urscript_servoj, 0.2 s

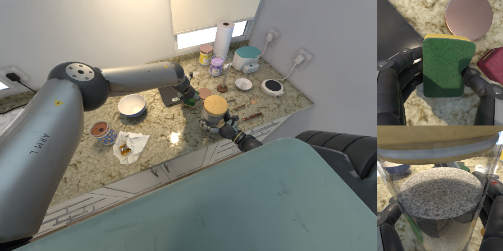R joints -52 37 3 131 6 7 116, 418 -260 117, 94 34 -9, 34 -94 0, 89, tips 0 -53 145, 23 53 147, 0 54 147, -23 55 147. L joints 92 -18 -122 58 -38 1 -142, 615 -239 53, 33 -35 -88, -73 -69 0, 48, tips 0 37 145, 23 -29 147, 0 -29 147, -23 -29 147. Torso joints 842. Camera 117 -29 642, 47 -19 -86, -37 -93 0
servoj([-0.9004, 0.6449, 0.0538, 2.2939, 0.1039, 0.1265, 2.0265]) # right
rq_move(74) # right
set_thumb([0.000, -0.053, 0.145]) # right
set_index([0.023, 0.053, 0.147]) # right
set_middle([0.000, 0.054, 0.147]) # right
set_ring([-0.023, 0.055, 0.147]) # right
servoj([1.6057, -0.3084, -2.1356, 1.0134, -0.6623, 0.0258, -2.4858]) # left
rq_move(157) # left
set_thumb([0.000, 0.037, 0.145]) # left
set_index([0.023, -0.029, 0.147]) # left
set_middle([0.000, -0.029, 0.147]) # left
set_ring([-0.023, -0.029, 0.147]) # left
set_torso([0.842])

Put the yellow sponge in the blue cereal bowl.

servoj([-0.9045, 0.6472, 0.0564, 2.3012, 0.1044, 0.1194, 2.0270]) # right
rq_move(105) # right
set_thumb([0.000, -0.031, 0.144]) # right
set_index([0.023, 0.039, 0.147]) # right
set_middle([0.000, 0.041, 0.147]) # right
set_ring([-0.023, 0.042, 0.147]) # right
servoj([1.6541, -0.2725, -2.1005, 1.0794, -0.7149, 0.0320, -2.4376]) # left
rq_move(188) # left
set_thumb([0.000, 0.032, 0.145]) # left
set_index([0.023, -0.027, 0.146]) # left
set_middle([0.000, -0.026, 0.147]) # left
set_ring([-0.023, -0.027, 0.147]) # left
